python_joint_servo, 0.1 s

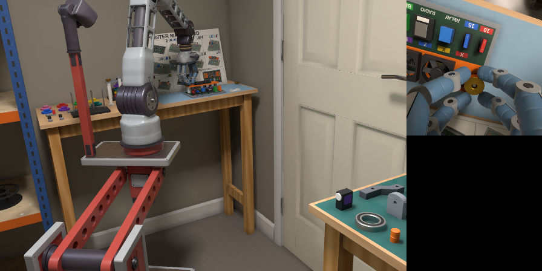R joints 12 15 108 0 56 -154, 793 -99 918, 0 -1 -100, -79 61 -1, 7, tips 18 -11 147, 18 12 147, -18 12 147, -18 -12 147. Torso joints 263. Base. Camera -1072 -509 1272, 93 18 -32, 17 -98 -6
arm.servo_j([0.202, 0.260, 1.893, -0.006, 0.984, -2.683])
arm.gripper.move(0.007)
arm.move_thumb(0.018, -0.011, 0.147)
arm.move_index(0.018, 0.012, 0.147)
arm.move_middle(-0.018, 0.012, 0.147)
arm.move_ring(-0.018, -0.012, 0.147)
torso.move(0.263)
base.move(0.000, 0.000, 0.000)

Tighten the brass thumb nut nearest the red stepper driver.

arm.servo_j([0.203, 0.262, 1.895, -0.004, 0.980, -2.872])
arm.gripper.move(0.000)
arm.move_thumb(0.018, -0.006, 0.147)
arm.move_index(0.018, 0.007, 0.147)
arm.move_middle(-0.018, 0.007, 0.147)
arm.move_ring(-0.018, -0.007, 0.147)
